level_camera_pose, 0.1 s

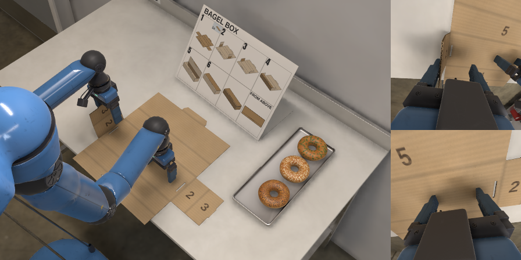R -110 1341 817, 0 100 0, 74 0 -68, 94. L -281 1250 977, 9 99 -9, 73 -13 -67, 71. Base. Camera 1356, 0 81 59, 100 0 0
R473835454500600500574500432094 L430813494509599491573487433071 B500500500

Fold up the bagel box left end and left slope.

R473836455500600500573500432094 L434817491503600497574496432070
